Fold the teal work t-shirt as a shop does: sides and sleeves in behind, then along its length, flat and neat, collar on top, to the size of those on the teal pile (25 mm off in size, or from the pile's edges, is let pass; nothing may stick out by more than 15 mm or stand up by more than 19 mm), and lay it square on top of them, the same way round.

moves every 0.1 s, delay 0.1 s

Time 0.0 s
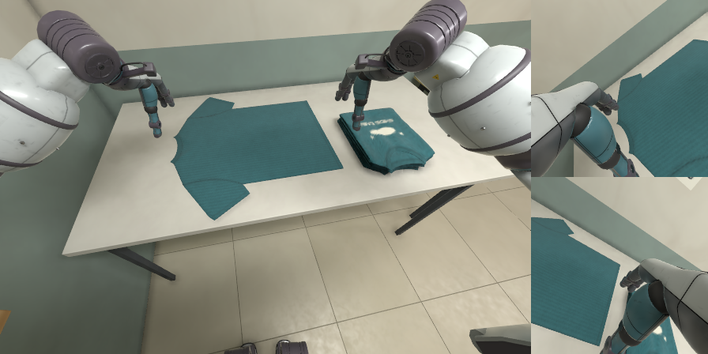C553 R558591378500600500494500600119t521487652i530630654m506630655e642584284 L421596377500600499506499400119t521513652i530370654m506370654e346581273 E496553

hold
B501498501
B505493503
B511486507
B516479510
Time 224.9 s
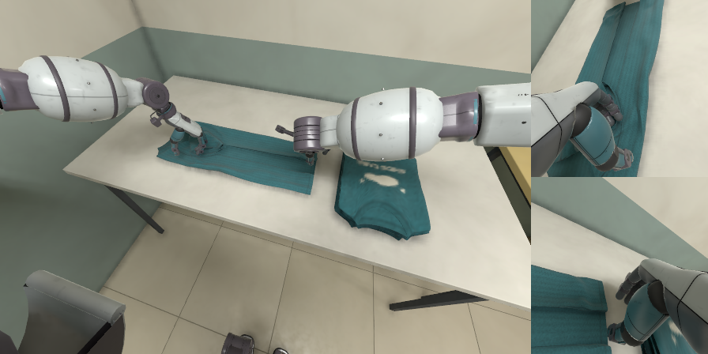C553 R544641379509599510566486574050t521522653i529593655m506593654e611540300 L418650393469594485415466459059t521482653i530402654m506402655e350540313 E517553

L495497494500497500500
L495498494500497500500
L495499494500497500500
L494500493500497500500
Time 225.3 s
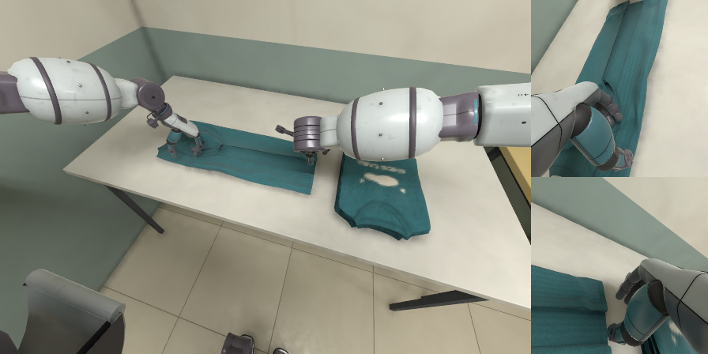C553 R544641379509599510566486574050t521522653i529593655m506593654e611540300 L416649390470594484417466455059t521482653i530402654m506402655e347540310 E517553

L493500493500497500500
L493500493500497500500
L494501492500497500500
L494501492500496500500
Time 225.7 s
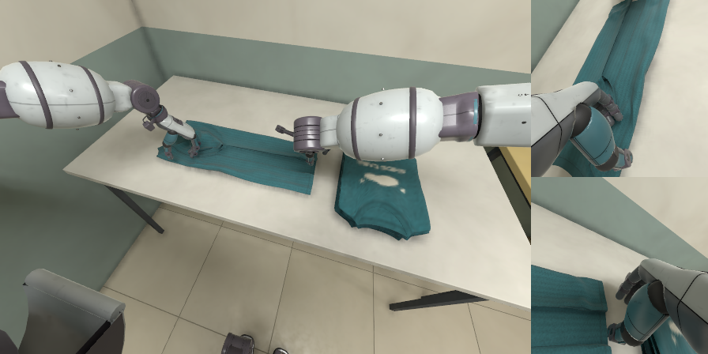C553 R544641379509599510566486574050t521522653i529593655m506593654e611540300 L413649387471594483419466451059t521482653i530402654m506402655e344540306 E517553

L494501492500497500500
L493501492500497500500
L492502491500497499500
L493502491500497499500
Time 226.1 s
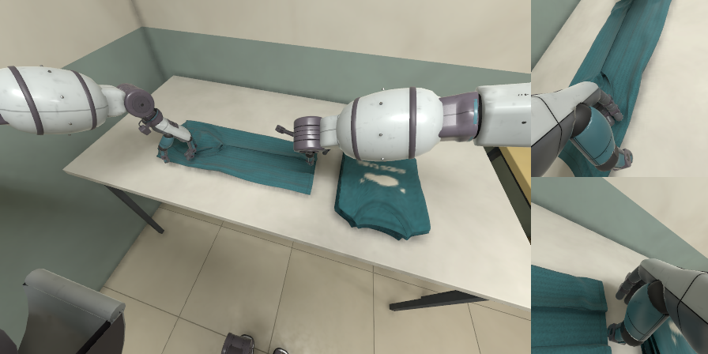C553 R544641379509599510566486574050t521522653i529593655m506593654e611540300 L410650383472594481422467447059t521482653i530402654m506402655e341541301 E517553

L494501492500497499500
L494500494501497499500
L494498496501496499500
L494495496501496498500
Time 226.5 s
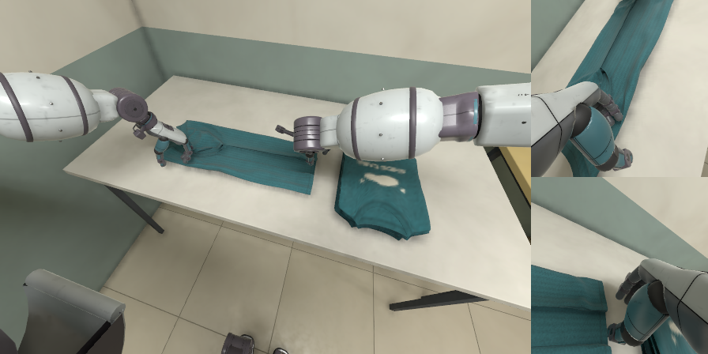C553 R544641379509599510566486574050t521522653i529593655m506593654e611540300 L407650380475595481424468443059t521482653i530402654m506402655e338542297 E517553

L495492496502496497500
L495491497503495497500
L494490498503495497500
L495490499503495496500t500501500i500499500m500499500
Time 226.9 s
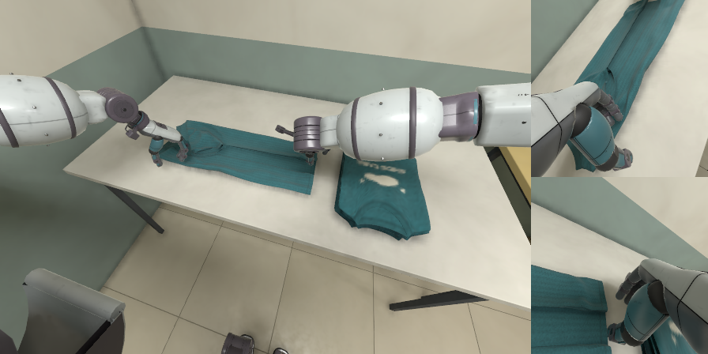C553 R544641379509599510566486574050t521522653i529593655m506593654e611540300 L405646379480597483427474437059t521482653i530402654m506402655e334543290 E517553

L495491503503494496500
L496491507503494497500t500502500i500498500m500498500
L498491513504494497500
L499491517504494496500
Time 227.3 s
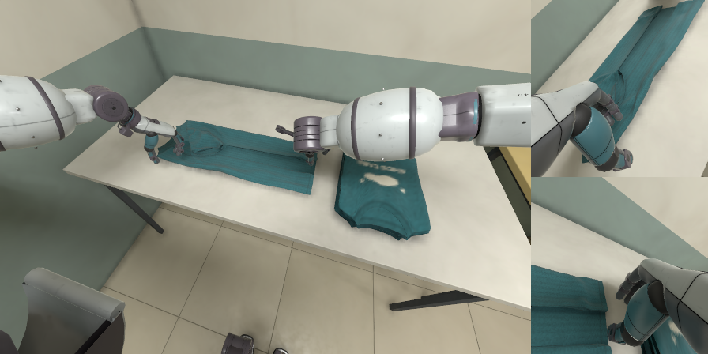C553 R544641379509599510566486574050t521522653i529593655m506593654e611540300 L404642383487598487432481429063t521483653i530400654m506400655e332543286 E517553

L500491521504494496500t500502500i500498500m500498500
L501491525504493496500i500499500m500499500
L502491528505493497500t500503500i500497500m500497500
L502491528505494497500
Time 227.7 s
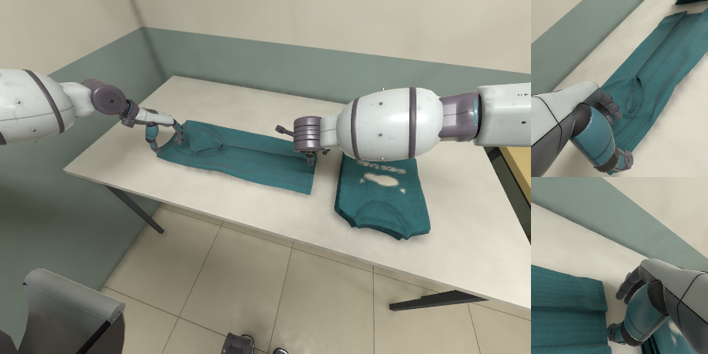C553 R544641379509599510566486574050t521522653i529593655m506593654e611540300 L405638393494599492439489422066t521485653i530399654m506399654e333542289 E517553

L502495517503496498500
L501498506
hold
L500500499501500500500
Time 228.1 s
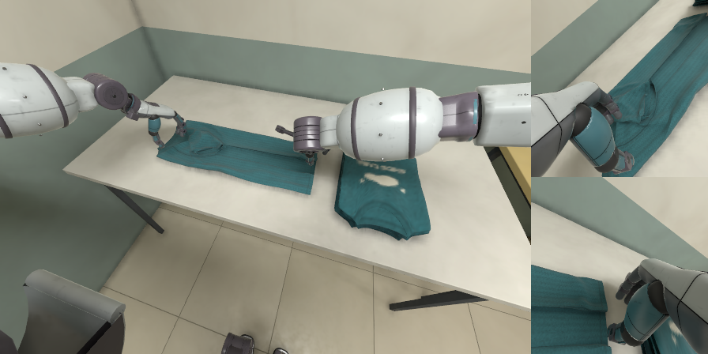C553 R544641378509599510566486574050t521522653i529593655m506593654e611540300 L405636398496600494441492419069t521487653i530397654m506397654e334542291 E517553

hold
L500500500
hold
hold
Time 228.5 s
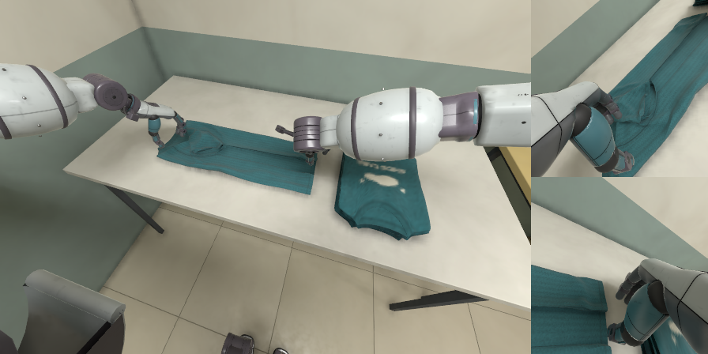C553 R544641379509599510566486574050t521522653i529593655m506593654e611540300 L405636398496600494441493419069t521487653i530397654m506397654e334542290 E517553

R497500501500496500500t500498500i500502500m500502500 L500501503500498500500t500502500i500498500m500498500
R494500501499492500500t500499500 L501501506501495500500i500499500m500499500
R492500502499490500500t500496500i500505500m500505500 L502501508501493499500t500504500i500496500m500496500
R491500503499488500500t500499500i500501500m500501500 L502501509501493499500t500501500i500499500m500499500
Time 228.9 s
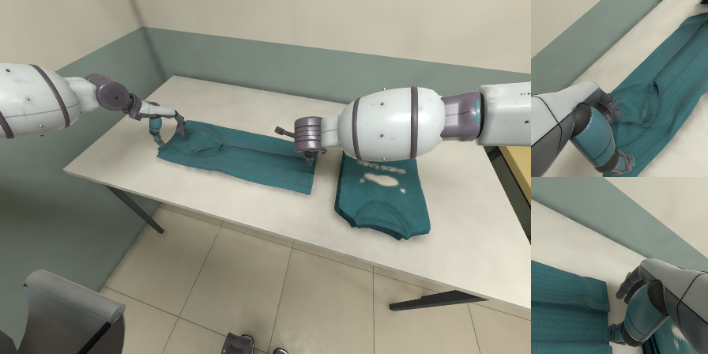C553 R542641379508599510559487580054t521521653i529595655m506596655e611539300 L406637400497600495447494416073t521489653i530395654m506395654e335542292 E517553

R490501503499486500500t500496500i500504500m500503500 L502502510501492500500t500504500i500496500m500496500
R489501503499485501500t500499500i500501500m500501500 L502503511501491500500t501502500i500499500m500499500
R488500503498484501500t500495500i500504500m500504500 L502503512502490500500t501505500i500496500m500496500
R488500504498483501500t500499500i500501500m500501500 L502503513502490500500t500501500i500499500m500499500
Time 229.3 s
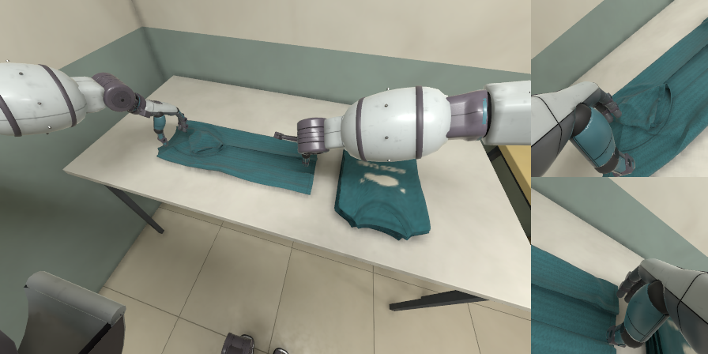C553 R537641380506599509539489591060t521518653i530598655m506599655e612537299 L407638405498600496459495409079t521492653i530392655m506392654e337542295 E517553

R487501504498483501500t500496500i500504500m500504500 L502503513502490500500t500504500i500496500m500496500
R487502504498483501500t500499500i500501500m500501500 L503504513502489500500t500501500i500499500m500499500e507497512
R487501504499482501500t500496500i500504500m500504500 L503504513502489500500t500504500i500496500m500496500
R487502504499482501500t500499500i500501500m500501500 L503504514502489500500t500501500i500499500m500499500
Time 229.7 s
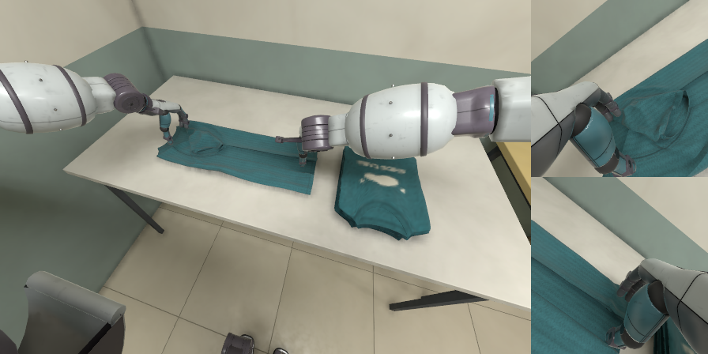C553 R531642382504600508514492599066t521515653i530601655m506602655e613535298 L408639411499600498474498403085t521495653i530389655m506389654e340541300 E517553

R488503504498483501500t500496500i500504500m500504500 L503506512501490500500t500505500i500496500m500496500
R487502504498483501500t500498500i500501500m500501500e498492501 L502506513501490500500t500502500i500499500m500499500
R488502504498484502500t500495500i500504500m500504500e496492502 L502506513502490500500t500504500i500496500m500495500
R488503503498485501500t501498500i500501500m500501500 L502506511502491500500t500501500i500498500m500498500
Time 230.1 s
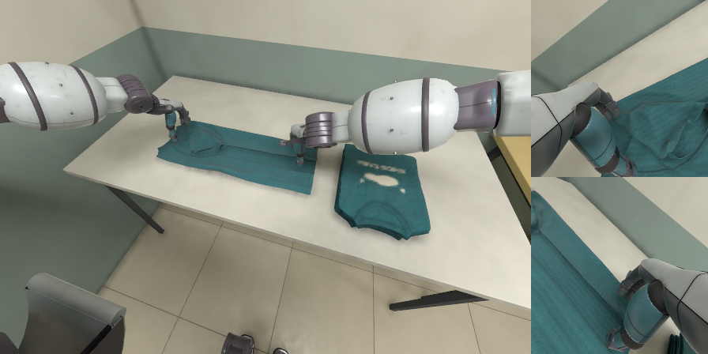C553 R525643384502600505488495599073t521511653i530604655m506605654e612532299 L409642417500600499489499401092t521499653i530386655m506386654e344542305 E517553

R489504503499486501500t501496500i500505500m500504500 L502506510502492500500t500504500i500495500m500495500
R490504503499487501500t500498500i500502500m500502500 L503507509502493500500t500502500i500498500m500499500
R492504503498488501500t500495500i500505500m500505500 L502508508501493500500t500505500i500496500m500496500
R493503503499490501500t500498500i500501500m500502500e497500502 L501507507501494500500t500502500i500499500m500498500
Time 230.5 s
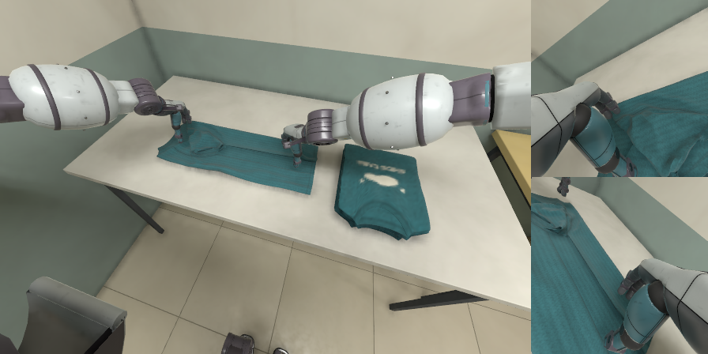C553 R521645385500600503468497595080t521508654i530608655m506608654e608529301 L410645421500600501501501400100t521503653i530382655m506382655e347543310 E517553

R493505502499492501500t500496500i500504500m500504500e497503502 L501507506501496500500t500504500i500496500m500495500
R495507501499493500500i500502500m500502500 L501508504500497500500t500501500i500498500m500498500
R496504502500495500500t500495500i500505500m500505500 L501507503500497500500t500504500i500495500m500495500
R498505501500497501500t500492500i500508500m500508500 L500507502t500506499i500493499m500493500
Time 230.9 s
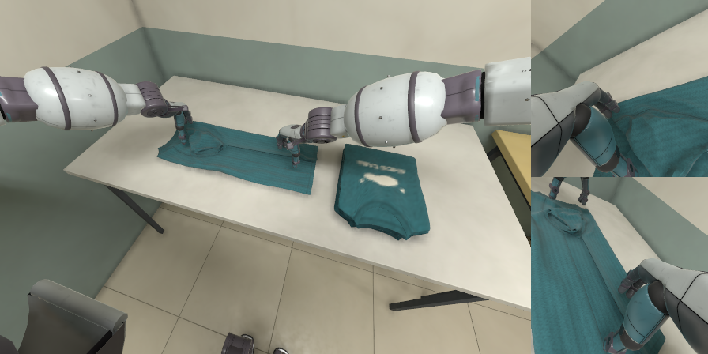C553 R518648386500600502458498591088t521504654i530612655m506612654e606530303 L411649423500600501507501400108t521506653i530377655m506378655e349545312 E517553

R499505500t500490500i500510500m500510500 L500507501t500507499m500493500
R499505500500499500500t500490500i500511500m500511500 L500507500
R499506500t500490498i500509499m500511500 L500508499
R500507500i500506499 L500508500
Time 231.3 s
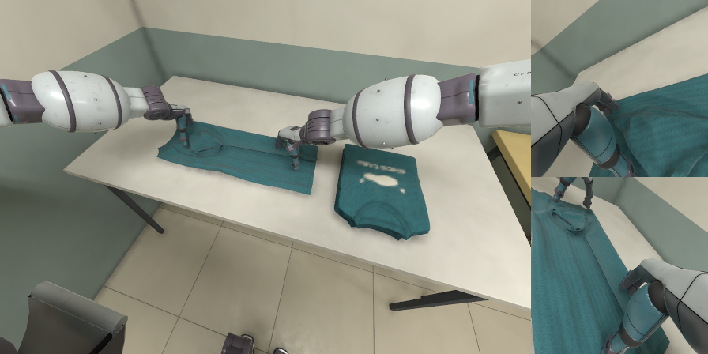C553 R518650386499600502457498590115t521491653i530627654m506626655e606532303 L410652423500600502507502400119t521513652i530372654m506371655e350546313 E517553

R500509500t500496499 L500508501
R500510500 L500508500
R500509500 L500508500
R500507500500500500500 L500507500
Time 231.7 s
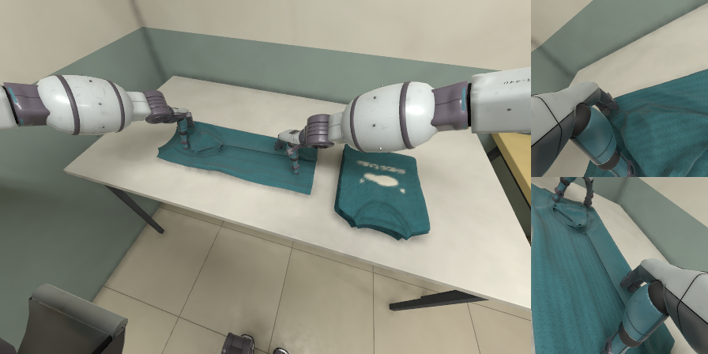C553 R518654386499600502457498590119t521486652i530629654m506630655e606535303 L410655423500600502507502400119t521513652i530372654m506371655e351547314 E517553

R500507500 L500506500
R500508500 L500506500
R500507500 L501505500
R500504500 L501504500
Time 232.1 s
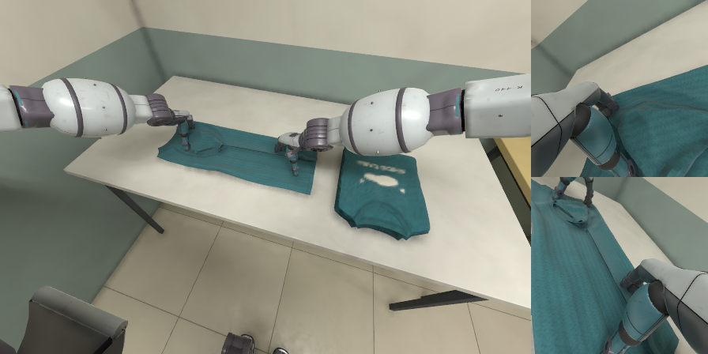C553 R518657386499600502457498590119t521487652i530629654m506630655e606538304 L411658423500600502507502400119t521513652i530372654m506371655e352548315 E517553

R500502500
hold
Lt501500500
hold
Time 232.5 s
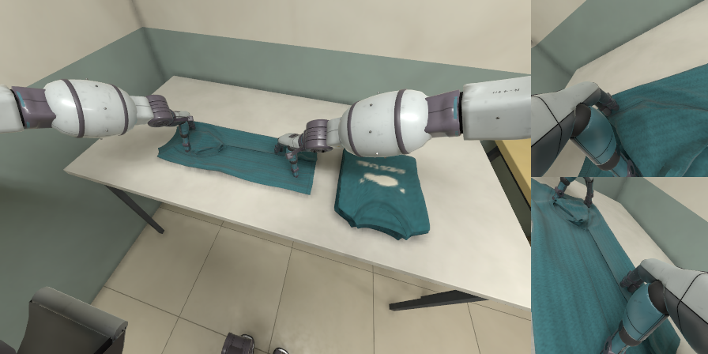C553 R518657386499600502457498590119t521486652i530629654m506630655e606538304 L411658423500600502507502400119t521513652i530372654m506371655e352548315 E517553

Rt501500500
hold
hold
hold
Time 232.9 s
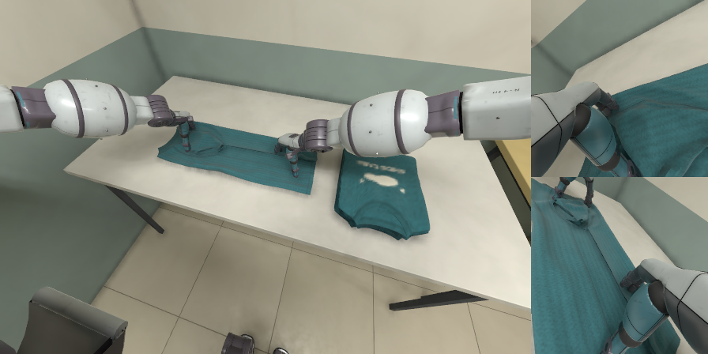C553 R518657386499600502457498590119t522486652i530629654m506630655e606538304 L411658423500600502507502400119t521513652i530372654m506371655e352548315 E517553

hold
hold
hold
Rt500501500
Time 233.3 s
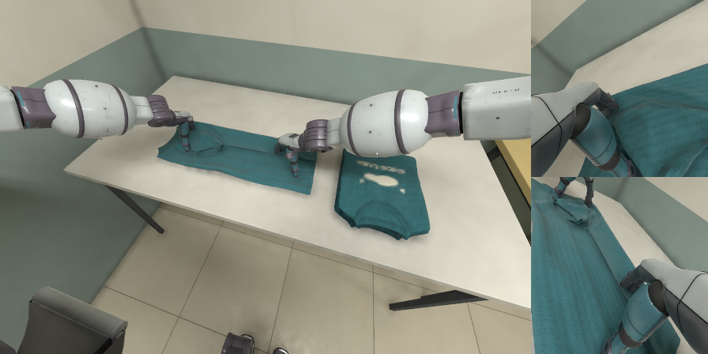C553 R518657386499600502457498590119t522486652i530629654m506630655e606538304 L411658423500600502507502400119t521513652i530372654m506371655e352548315 E517553

hold
hold
hold
hold
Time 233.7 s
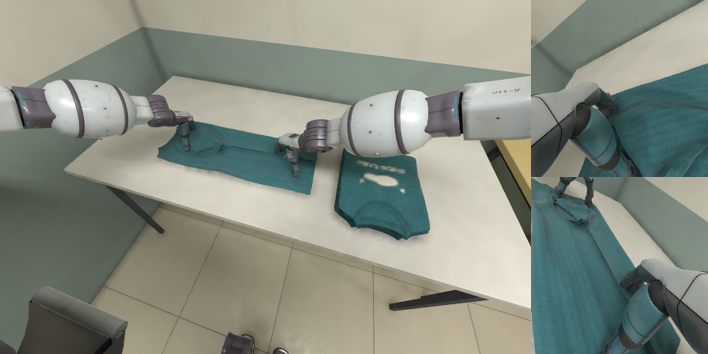C553 R518657386499600502457498590119t521486652i530629654m506630655e606538304 L411658423500600502507502400119t521513652i530372654m506371655e352548315 E517553

Lt501500499
hold
Rt501501500 Lt501499499
Lt500499501
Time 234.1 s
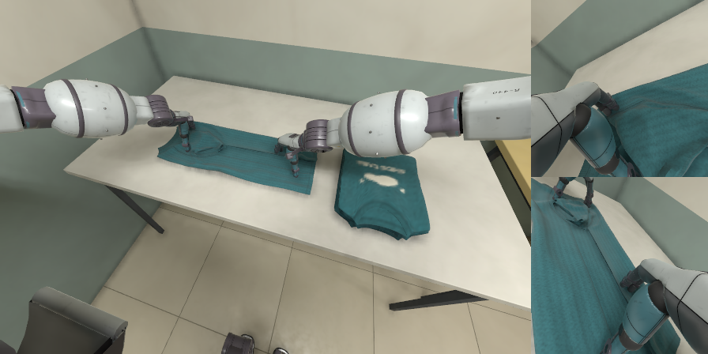C553 R518657386499600502457498590119t521486652i530629654m506630655e606538304 L411658423500600502507502400119t522513651i530372654m506371655e352548315 E517553

Rt501502500 Lt499500501
hold
Rt500503500
Rt500504501
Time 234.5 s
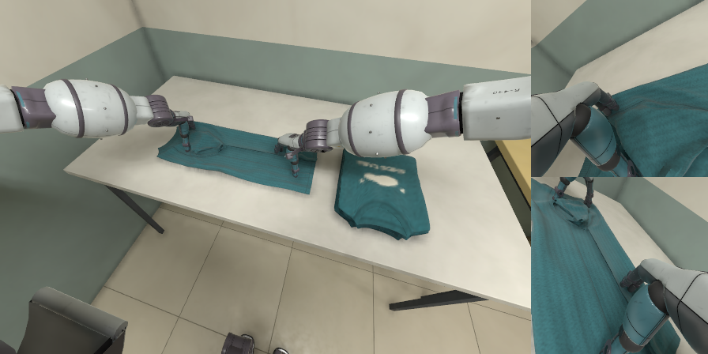C553 R518657386499600502457498590119t522488651i530629654m506630655e606538304 L411658423500600502507502400119t521513652i530372654m506371655e352548315 E517553

Rt500504501
Rt500504501 Lt500501500
hold
hold
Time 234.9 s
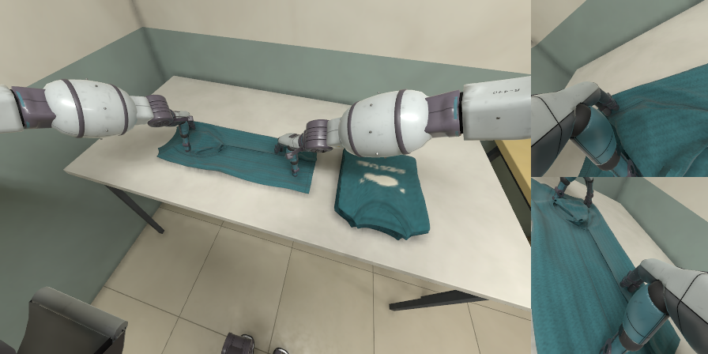C553 R518657386499600502457498590118t522492652i530629654m506630655e606538304 L411658423500600502507502400119t521514652i530372654m506371655e352548315 E517553

hold
hold
hold
hold
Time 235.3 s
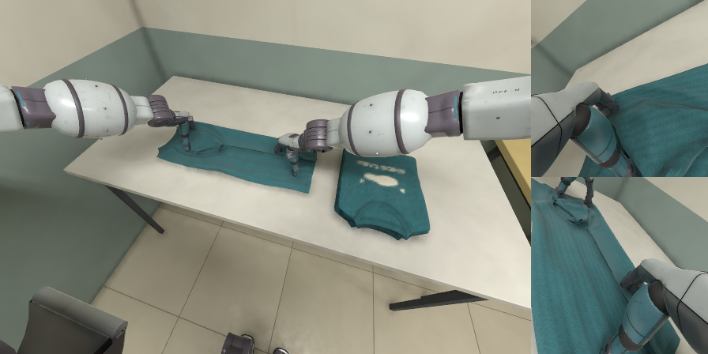C553 R518657386499600502457498590117t522492652i530629654m506630655e606538304 L411658423500600502507502400119t521513652i530372654m506371655e352548315 E517553

hold
Rm500500499
R500501499 L500501501
R500501498500501500500 L500501503500501500500
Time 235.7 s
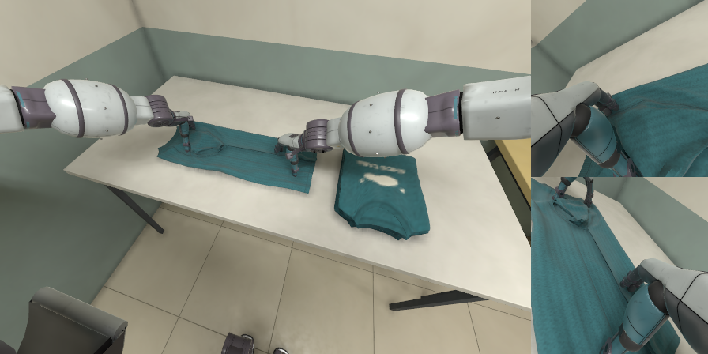C553 R518657386499600502457498590117t522492652i530629654m506630654e606538304 L411658424500600502507502400119t521513652i530372654m506371655e352548315 E517553

R500501497500502500500 L501501505500502500500
R499501496500503500500m500500501 L502501507500503500500t500499500e505497506
R499501495500504500500t501500501 L503501508500503500500
R499501495500504500500 L504500509501504500500
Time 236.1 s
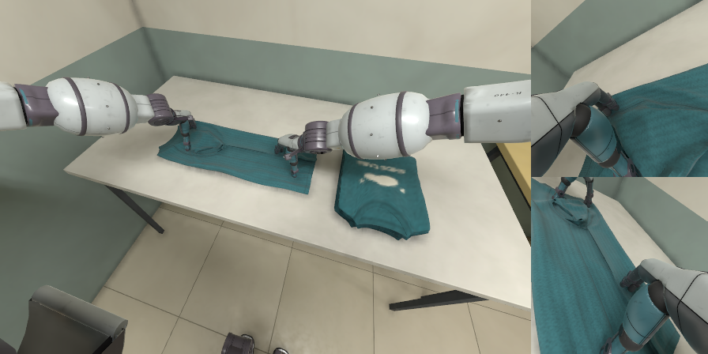C553 R517657384499600502461498592117t522493653i530629654m506631654e607540303 L411658426500600502503502400119t521514652i530372654m506371655e354547317 E517553

R499501494500504500500t501500500m500499500 L504500510500504500500m500499500
R499502493500504500500t501500499m500498500 L504500511500504500500
R499502493500505500500 L505501512500505500500m501499500
R498501493500505500500 L506501511500505500500t500499501
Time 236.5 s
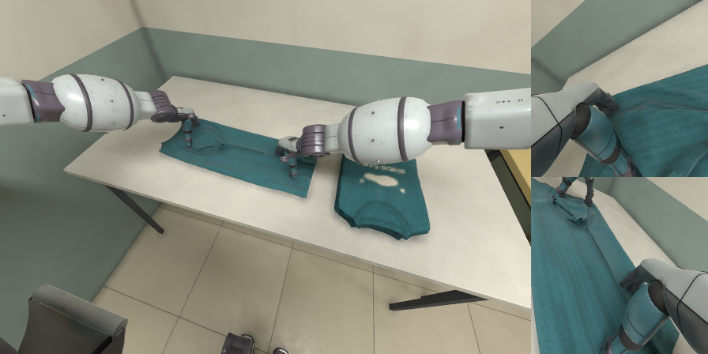C553 R517657381500600502467498594117t522493652i530629654m506630654e609543302 L413658431500600502496502400119t521514652i530372654m506370655e356547320 E517553

R497501492500505500500t501499500 L507500512500505500500
R497502492500506500500 L507501512500506500500
R497501492500506500500m499499501 L508501512501506500500t500499500
R498501492500506500500 L509501512501506500500e510497509
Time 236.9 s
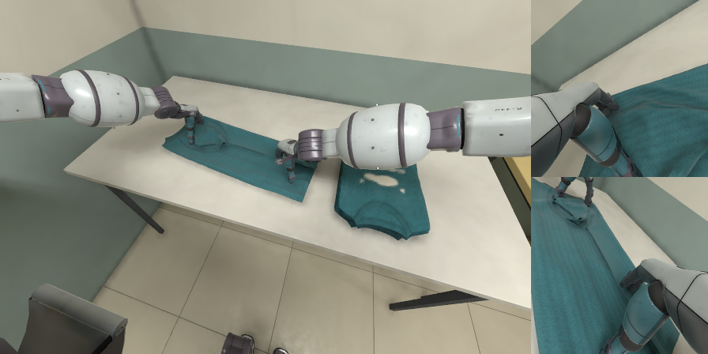C553 R516657378499600502475498597118t522491652i530629654m506630654e610546301 L417658436500600502488502401119t521513652i530372654m506370655e360548324 E517553

R498502492500506500500m500498501 L509501512500506500500
R497501491500506500500 L511500512500506499500m499500499
R497501491500506500500 L510501512500506499500t501498500
R497501491500506500500m500498500 L510501511500506500500t501500500
